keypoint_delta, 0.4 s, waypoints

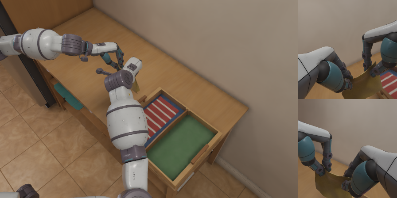R -92 864 781, -8 91 42, 57 -30 76, 0, tips 22 39 153, 29 58 153, 7 60 155. L -154 864 839, 41 91 -7, -75 29 -59, 0, tips 20 -44 155, 31 -61 154, 5 -63 155. Base. Camera 1114, -1 81 59, 100 1 0

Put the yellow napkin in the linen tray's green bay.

R501500500499500499499500499t503530489i499482492m500490495 L500500500500500500500500500t504467488i498516493m501508495 B505433501
